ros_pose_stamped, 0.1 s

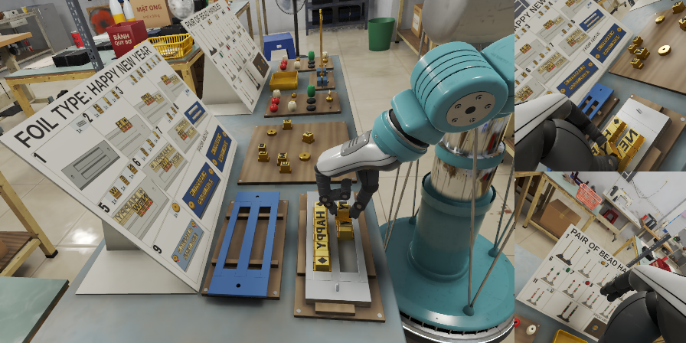R 464 -89 320, 0 0 -100, 100 0 0, 96, tips 15 -12 123, 21 106 124, 4 106 125. L 228 453 49, 0 0 -100, -100 -1 0, 5, tips 15 -33 124, 15 -62 125, 7 -45 65. Base. Camera 170 821 379, 38 -73 -56, -92 -38 -13
right_pose: {position: {x: 0.4638, y: -0.0892, z: 0.3198}, orientation: {x: -0.707, y: -0.707, z: 0.000, w: 0.000}}
right_gripper: {position: 0.0960}
right_thumb: {thumb_x: 0.0150, thumb_y: -0.0119, thumb_z: 0.1231}
right_index: {index_x: 0.0212, index_y: 0.1056, index_z: 0.1243}
right_middle: {middle_x: 0.0040, middle_y: 0.1062, middle_z: 0.1253}
left_pose: {position: {x: 0.2275, y: 0.4531, z: 0.0489}, orientation: {x: -0.712, y: 0.702, z: -0.002, w: 0.000}}
left_gripper: {position: 0.0051}
left_thumb: {thumb_x: 0.0151, thumb_y: -0.0331, thumb_z: 0.1244}
left_index: {index_x: 0.0154, index_y: -0.0617, index_z: 0.1251}
left_middle: {middle_x: 0.0066, middle_y: -0.0446, middle_z: 0.0646}
base: {forward: 0.0000, left: 0.0000, turn_left: 0.000}

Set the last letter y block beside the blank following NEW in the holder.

right_pose: {position: {x: 0.4639, y: -0.0892, z: 0.3198}, orientation: {x: -0.707, y: -0.707, z: 0.000, w: 0.000}}
left_pose: {position: {x: 0.2253, y: 0.4591, z: 0.0489}, orientation: {x: -0.733, y: 0.680, z: -0.002, w: 0.000}}
left_gripper: {position: 0.0000}
left_thumb: {thumb_x: 0.0161, thumb_y: -0.0393, thumb_z: 0.1222}
left_index: {index_x: 0.0162, index_y: -0.0553, index_z: 0.1232}
left_middle: {middle_x: 0.0066, middle_y: -0.0446, middle_z: 0.0645}
base: {forward: -0.0002, left: -0.0001, turn_left: 0.000}
